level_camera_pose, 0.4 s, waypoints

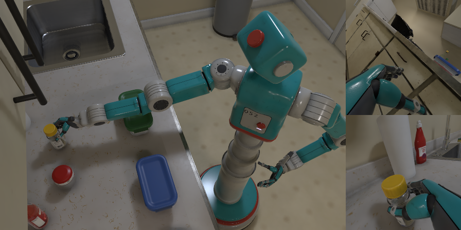R -388 835 511, -61 44 -66, -71 7 70, 38, tips 12 12 84, 17 61 85, 1 59 83, -9 70 81, -18 69 68. L 317 1000 450, -98 -16 10, 11 -6 99, 63, tips 10 8 81, 14 -69 82, 3 -70 83, -8 -70 80, -19 -69 68. Camera 1810, 0 82 58, 100 0 0
R403709378439544434429507570038t500500500i500500500m500500500r500500500l500500500 L579750363402484510511494599063t500500500i500500500m500500500r500500500l500500500

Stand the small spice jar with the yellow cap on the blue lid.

R407703378439544434429507570023t502518496i499492501m501493499r500499500
